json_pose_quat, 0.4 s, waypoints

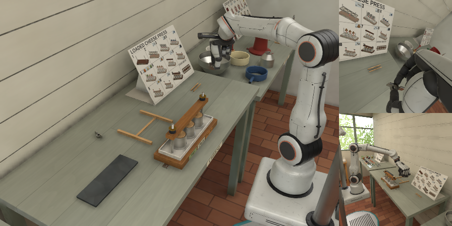R 497 -368 1056, 1 -3 -100, 44 -90 3, 6, tips 24 46 154, 25 83 156, 9 64 89, -14 60 80, -31 59 72. Camera 95 1032 1772, 34 -75 -56, -91 -41 0
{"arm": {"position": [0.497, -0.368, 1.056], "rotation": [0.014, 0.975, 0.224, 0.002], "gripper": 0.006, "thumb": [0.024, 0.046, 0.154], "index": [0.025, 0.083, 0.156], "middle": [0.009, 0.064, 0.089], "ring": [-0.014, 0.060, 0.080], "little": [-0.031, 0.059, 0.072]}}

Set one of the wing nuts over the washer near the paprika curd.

{"arm": {"position": [0.490, -0.230, 1.038], "rotation": [0.008, 0.966, 0.257, 0.001], "gripper": 0.000, "thumb": [0.025, 0.053, 0.152], "index": [0.026, 0.077, 0.154]}}
